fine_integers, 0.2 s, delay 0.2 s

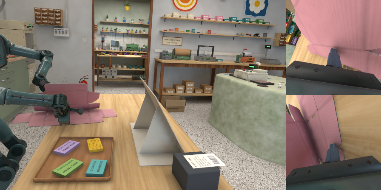R 495 -316 816, 13 70 -70, 0 -71 -71, 0. L 461 -139 863, 62 -53 -58, -70 -5 -71, 0. Base. Camera 524 -1437 1244, 31 92 -24, 95 -31 5
49458,-31557,81623,-23502,627,-1514,0,46083,-13943,86260,-16982,20426,-13538,0,0,0,0

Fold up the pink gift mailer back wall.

49428,-31230,80787,-23519,630,-1455,23,45192,-10632,87165,-15868,19010,-16129,43,12,2,5
